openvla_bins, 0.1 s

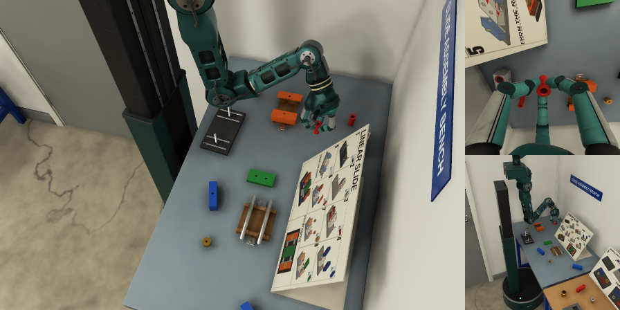R 257 -89 1216, 7 55 84, -58 -66 48, 12, tips 0 -13 152, 13 8 152, -13 8 152. Base. Camera 1128, -6 -54 -84

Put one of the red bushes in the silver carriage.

144 120 134 128 120 117 0 128 128 128 128 128 128 128 128 128 128 128 128
